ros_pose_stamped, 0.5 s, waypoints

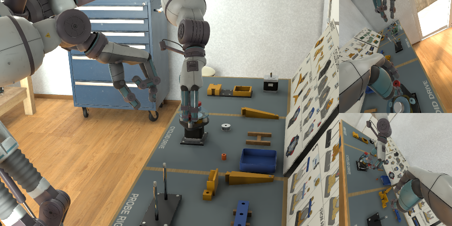R 615 -333 259, 32 -6 -95, 73 65 20, 11, tips 22 36 153, 23 81 155, 9 54 92. L 681 -67 116, 0 0 -100, -22 97 0, 27, tips 21 -34 153, 34 -81 155, 9 -82 154. Base. Camera 950 -1467 691, -22 90 -37, 98 22 -4
right_pose: {position: {x: 0.6154, y: -0.3330, z: 0.2587}, orientation: {x: 0.414, y: 0.896, z: 0.038, w: 0.159}}
right_gripper: {position: 0.0113}
right_thumb: {thumb_x: 0.0215, thumb_y: 0.0356, thumb_z: 0.1530}
right_index: {index_x: 0.0230, index_y: 0.0806, index_z: 0.1552}
right_middle: {middle_x: 0.0087, middle_y: 0.0539, middle_z: 0.0924}
left_pose: {position: {x: 0.6806, y: -0.0673, z: 0.1159}, orientation: {x: 0.112, y: -0.994, z: -0.002, w: 0.002}}
left_gripper: {position: 0.0273}
left_thumb: {thumb_x: 0.0212, thumb_y: -0.0338, thumb_z: 0.1532}
left_index: {index_x: 0.0341, index_y: -0.0812, index_z: 0.1545}
left_middle: {middle_x: 0.0088, middle_y: -0.0819, middle_z: 0.1545}
base: {forward: 0.0000, left: 0.0000, turn_left: 0.000}

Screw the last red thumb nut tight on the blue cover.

right_pose: {position: {x: 0.6156, y: -0.3329, z: 0.2584}, orientation: {x: 0.414, y: 0.896, z: 0.038, w: 0.159}}
right_gripper: {position: 0.0119}
right_thumb: {thumb_x: 0.0215, thumb_y: 0.0349, thumb_z: 0.1531}
right_index: {index_x: 0.0228, index_y: 0.0805, index_z: 0.1552}
right_middle: {middle_x: 0.0079, middle_y: 0.0540, middle_z: 0.0927}
left_pose: {position: {x: 0.6792, y: -0.0658, z: 0.1143}, orientation: {x: 0.391, y: -0.920, z: 0.000, w: 0.004}}
left_gripper: {position: 0.0271}
left_thumb: {thumb_x: 0.0210, thumb_y: -0.0339, thumb_z: 0.1532}
left_index: {index_x: 0.0341, index_y: -0.0805, index_z: 0.1545}
left_middle: {middle_x: 0.0088, middle_y: -0.0815, middle_z: 0.1549}
